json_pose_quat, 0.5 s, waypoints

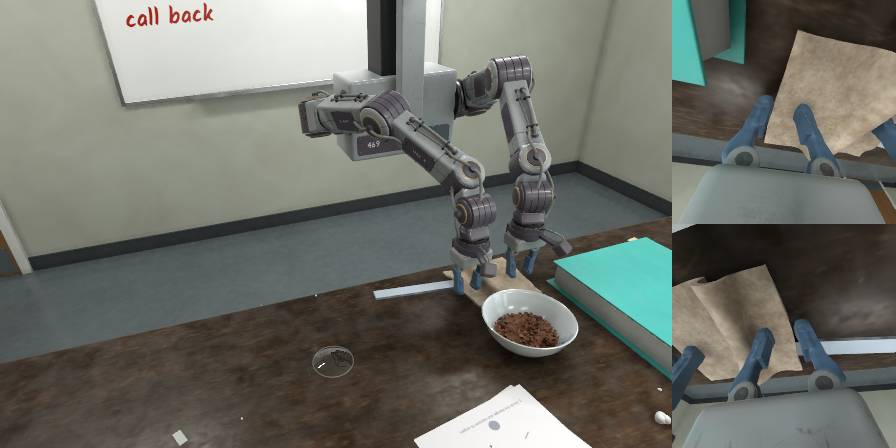R 474 -22 24, -1 0 -100, 10 -100 0, 23. L 462 113 23, 0 0 -100, 1 -100 0, 23. Base. Camera 1127 -457 601, -85 21 -48, 27 96 -6
{"right": {"position": [0.474, -0.022, 0.024], "rotation": [0.001, -0.999, -0.048, 0.003], "gripper": 0.023}, "left": {"position": [0.462, 0.113, 0.023], "rotation": [0.001, 1.000, 0.003, 0.000], "gripper": 0.023}, "base": [0.000, 0.000, 0.000]}

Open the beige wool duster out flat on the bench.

{"right": {"position": [0.474, -0.022, 0.013], "rotation": [0.001, -0.999, -0.047, 0.001]}, "left": {"position": [0.462, 0.113, 0.013], "rotation": [0.000, 1.000, 0.005, 0.001]}}
